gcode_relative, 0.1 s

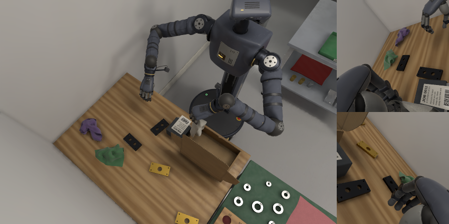R 549 -225 173, 15 8 -99, 85 49 17, 35, tips 15 22 124, 21 72 125, 4 72 125, -13 72 122, -28 74 109. L 515 109 295, 8 -8 -99, -72 68 -11, 0, tips 13 -40 124, 21 -51 126, 3 -52 126, -13 -47 122, -27 -49 110. Base. Camera 950 390 1386, -29 -34 -89, -69 72 -5

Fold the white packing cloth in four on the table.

T2 G91 G1 X-1.4 Y-19.1 Z0.3 A-0.3 B-0.4 C3.5 S0.0
